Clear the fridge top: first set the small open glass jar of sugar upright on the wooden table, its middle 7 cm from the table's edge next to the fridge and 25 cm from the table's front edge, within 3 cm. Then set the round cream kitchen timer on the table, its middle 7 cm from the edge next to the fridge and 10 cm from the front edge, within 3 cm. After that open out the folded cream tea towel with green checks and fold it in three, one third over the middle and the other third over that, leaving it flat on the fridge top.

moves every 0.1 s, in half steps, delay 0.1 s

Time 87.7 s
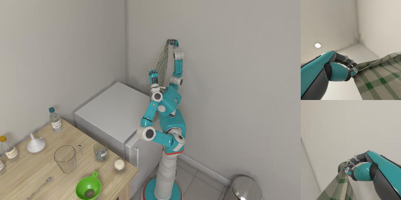C541 R542688620430514570563466570000t510529581i514539583m503539582r491534581l482535572e560743580 L513688524476499597500600502000t512473581i514463583m503465582r491468581l482467572e507741452

R453542508491492496500 L460544508497498499500r500501500
R440528514494490499500 L450526510497488499500
R428516517497490499500 L440516514496480500500
R423510520500490500500 L436510515496476500500
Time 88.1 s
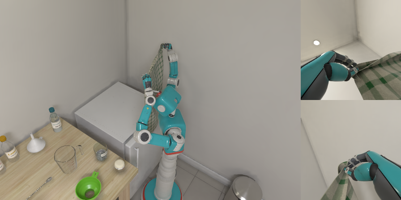C541 R530696623426519564558469576000t510529581i514539583m503539582r491534581l482535572e554747585 L502695527470501595501600499000t512473581i514463583m503465582r491468581l482467572e504747453

R423508520501488502500 L434508516496474500500
R425508519501488502500 L434508516496474500500
R425510519503490501500 L434508516496474500500e499496522
R426510518503490501500 L437510516496474500500e505484518
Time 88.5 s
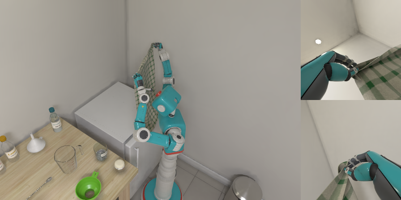C541 R512698628421518558552469580000t510529581i514539583m503539582r491534581l482535572e546748587 L487697531453504588501600496000t512473581i514463583m503464582r491468581l482467572e503747457

R426508518501488502500 L437508516496474500500e507480522
R426506518501488502500 L437506516496474500500e506480529
R424508518503490501500 L434508516496474498500e507482533
R426512518500490500500 L436512515496474498500e507484538
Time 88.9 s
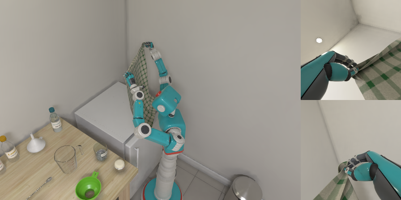C541 R496700632416517552545468583000t510529581i514539583m503539582r491534581l482535572e540746586 L472700535437507577502600493000t512473581i514463583m503464582r491468581l482467572e505743462

R432522517499490498500 L440522514494478499500e507492533
R442534513496490498500 L448534511493484497500e503498531
R454548510495492496500 L454548510493492493500e499506522
R460560508492494495500 L460558508491496489500e496510517
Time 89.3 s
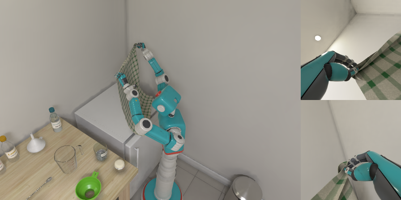C541 R482707636413520546539469587000t510529581i514539583m503539582r491534581l482535572e535747586 L459707539429512569506599489000t512473581i514463583m503465582r491469581l482467572e506742467

R465566508491494494500 L462564507490498488500e496516512
R465568508490494492500 L462568507490500488500e493520519
R467566507490494492500 L462566507491500489500e493524523
R470562505491494494500 L465562505492500491500
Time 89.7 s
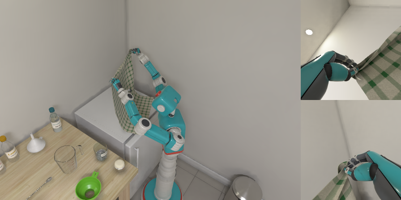C541 R474721638413528541534474590000t510528581i514539583m503539582r491534581l482535572e530755588 L450721541430523567515597482000t512473581i514463583m503465582r491469581l482467572e504746470

R479546501492494495500 L476546503493500493500
R487530499495496496500 L486528500494500494500
R498514497 L498512497
hold
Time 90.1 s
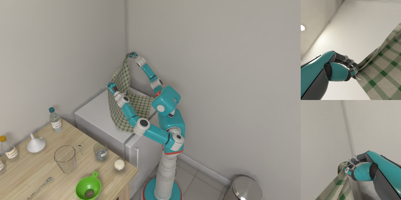C541 R469729639413532537530476592000t510528581i514539583m503539582r491534581l482535572e528759588 L445729542431529566519596478000t512473581i514463583m503465582r491469581l482467572e503750472

L507500496
hold
R505502497
hold
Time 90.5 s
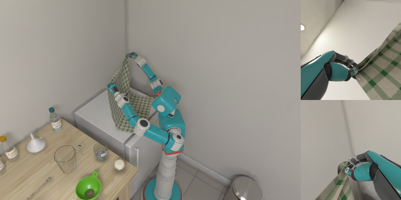C541 R469729639413532537530476592000t510528581i514539583m503539582r491534581l482535572e528759588 L445729542431529566519596478000t512473581i514463583m503465582r491469581l482467572e503750472

hold
hold
hold
L508498495
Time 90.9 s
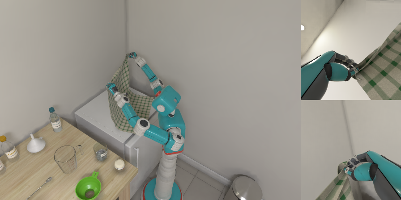C541 R469729639413532537530476592000t510528581i514539583m503539582r491534581l482535572e528759588 L445729542431529566519596478000t512473581i514463583m503465582r491469581l482467572e503750472

L510498494
hold
hold
hold
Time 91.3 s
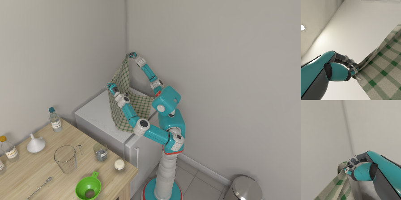C541 R469729639413532537530476592000t510528581i514539583m503539582r491534581l482535572e528759588 L446729541431529566519596478000t512473581i514463583m503465582r491469581l482467572e503749471

hold
hold
hold
hold
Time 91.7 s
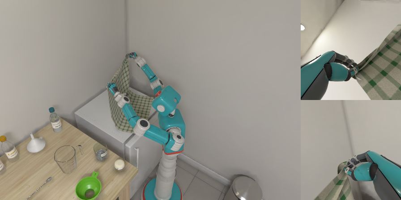C541 R469729639413532537530476592000t510528581i514539583m503539582r491534581l482535572e528759588 L446729542431529566519596478000t512473581i514463583m503465582r491469581l482467572e503750471

hold
R509506499499498498500 L517502497
R513512501496496498500 L530510495
R520518502494492494500 L545522493502500499500
R528528499494488490500 L558532491502504499500
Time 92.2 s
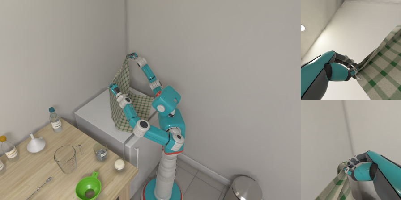C541 R471731640412534533527478594000t510528581i514539583m503539582r491534581l482535572e524763588 L450731541431529566519596478000t512473581i514463583m503465582r491469581l482467572e503749467

R537540495491484486500 L564540488498512497500e494512457
R546550494492482484500 L562546487497518495500e496516456
R556552495494482483500 L560552486494524494500e496520460
R561554495494480483500 L558556487493526493500
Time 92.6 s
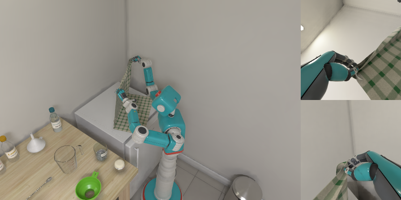C541 R480741639413546520512481597000t510528581i514539582m503538582r491534581l482535572e518773585 L463741539440532573519595474000t512473581i514463583m503465582r491469581l482467572e502752457

R561554492494480483500 L556556488493528493500
R560554490495480482500 L556554488493528493500
R559554489495480482500 L557556485491528494500
R557554490495480482500 L558556487491528494500
